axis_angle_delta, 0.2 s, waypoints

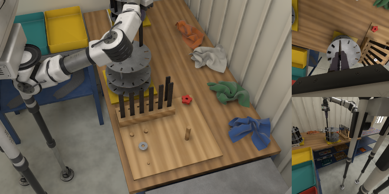R 671 325 1175, 0 0 -100, 68 -74 0, 5. Base. Camera 616 -812 1987, 4 64 -77, 100 -7 0

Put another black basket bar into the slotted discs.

position: 0.0 0.0 -4.2; rotation: -0.41 0.91 0.00 0.2; gripper: 0.0
base: 0.0 0.0 0.0
